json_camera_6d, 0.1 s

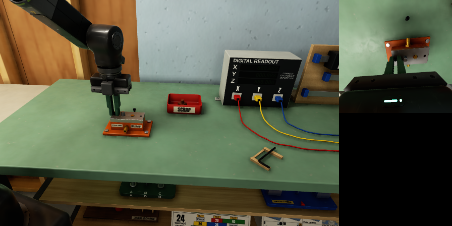R -176 -6 714, -2 87 49, 100 6 -5, 9. Camera 415, 2 -87 -49
{"arm": {"position": [-0.176, -0.006, 0.714], "rotation": [0.073, -0.491, 0.868, 0.997, 0.057, -0.052], "gripper": 0.009}}

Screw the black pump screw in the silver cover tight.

{"arm": {"position": [-0.177, -0.006, 0.714], "rotation": [0.401, -0.446, 0.800, 0.916, 0.217, -0.338], "gripper": 0.007}}
